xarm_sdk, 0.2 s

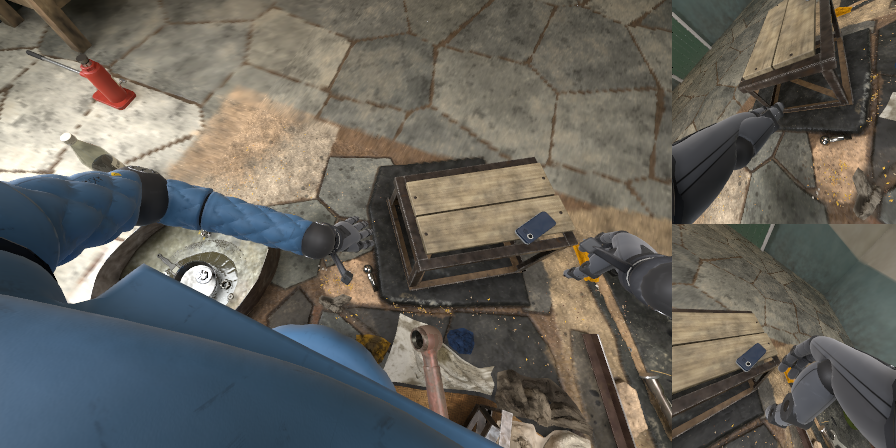R 600 -359 449, 0 0 -100, 91 -42 0, 50, tips 17 13 124, 27 80 125, 6 80 124, -13 41 66. L 472 87 258, -20 8 -98, -92 33 22, 28, tips 58 -103 74, 33 -142 97, 6 -153 102, -22 -144 97. Camera 295 23 964, 32 15 -93, 42 -91 0
right.set_servo_cartesian([600.1, -359.1, 448.6, -179.9, -0.1, 65.1])
right.set_gripper_position(444)
right.move_thumb(17.0, 13.5, 123.8)
right.move_index(26.6, 80.0, 124.9)
right.move_middle(5.6, 80.1, 124.4)
right.move_ring(-13.1, 40.5, 66.4)
left.set_servo_cartesian([472.2, 87.4, 257.9, 167.5, 0.2, -109.6])
left.set_gripper_position(249)
left.move_thumb(57.9, -103.0, 73.8)
left.move_index(33.3, -142.4, 96.6)
left.move_middle(5.6, -152.8, 101.5)
left.move_ring(-21.9, -144.3, 97.2)

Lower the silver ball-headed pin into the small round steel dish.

right.set_servo_cartesian([600.0, -359.0, 448.6, -179.9, -0.2, 65.2])
right.move_thumb(16.9, 13.6, 123.8)
right.move_index(26.4, 80.2, 124.9)
right.move_middle(5.6, 79.4, 124.2)
right.move_ring(-13.2, 40.6, 66.5)
left.set_servo_cartesian([448.7, 78.6, 217.9, 163.6, 0.4, -117.1])
left.move_thumb(58.2, -102.9, 74.5)
left.move_index(33.8, -142.4, 96.6)
left.move_middle(5.6, -153.2, 100.9)
left.move_ring(-21.8, -144.4, 97.1)
